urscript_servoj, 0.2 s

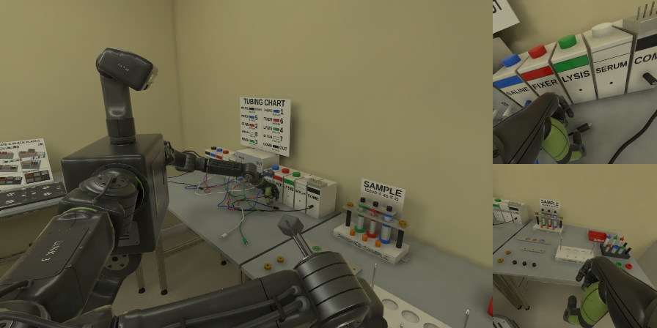R joints 72 90 -71 102 118 -55 -3, 426 -373 1068, -11 42 -90, 97 26 0, 17, tips 17 24 107, 17 69 107, 6 43 74, -10 40 66, -21 39 60. L joints 30 64 -39 87 38 -52 78, 544 474 881, 23 -22 -95, -69 -72 0, 16, tips 17 -25 107, 17 -69 107, 6 -43 74, -10 -40 66, -22 -39 60. Torso joints 471. Base. Camera 236 -713 1445, 14 95 -28, 99 -15 -1
servoj([1.2648, 1.5776, -1.2395, 1.7868, 2.0591, -0.9663, -0.0479]) # right
rq_move(210) # right
set_thumb([0.017, 0.024, 0.107]) # right
set_index([0.017, 0.069, 0.107]) # right
set_middle([0.006, 0.043, 0.074]) # right
set_ring([-0.010, 0.040, 0.066]) # right
set_little([-0.021, 0.039, 0.060]) # right
servoj([0.5215, 1.1157, -0.6838, 1.5133, 0.6604, -0.9053, 1.3608]) # left
rq_move(211) # left
set_thumb([0.017, -0.025, 0.107]) # left
set_index([0.017, -0.069, 0.107]) # left
set_middle([0.006, -0.043, 0.074]) # left
set_ring([-0.010, -0.040, 0.066]) # left
set_little([-0.022, -0.039, 0.060]) # left
set_torso([0.471])
set_base([0.000, 0.000, 0.0000])

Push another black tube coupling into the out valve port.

servoj([1.2659, 1.5771, -1.2383, 1.7861, 2.0585, -0.9686, -0.0466]) # right
set_index([0.016, 0.069, 0.107]) # right
set_middle([0.006, 0.044, 0.073]) # right
set_little([-0.021, 0.039, 0.059]) # right
servoj([0.4539, 1.1039, -0.6660, 1.4813, 0.6443, -0.7514, 1.4416]) # left
rq_move(210) # left
set_thumb([0.017, -0.024, 0.107]) # left
set_ring([-0.010, -0.040, 0.065]) # left
set_little([-0.021, -0.039, 0.060]) # left
